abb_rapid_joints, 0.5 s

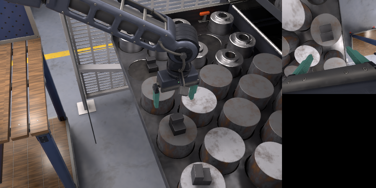R joints -66 41 4 75 -3 64 70, 454 716 159, 0 0 -100, 0 -100 0, 110. Camera 940 455 801, -63 19 -75, 29 96 0
MoveAbsJ [-65.9,40.7,4.2,75.0,-2.9,64.3,70.4], vmax, fine, tool0;
g_MoveTo 110.0;

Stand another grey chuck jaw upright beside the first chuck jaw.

MoveAbsJ [-62.6,42.6,3.9,71.8,-2.9,65.7,66.7], vmax, fine, tool0;
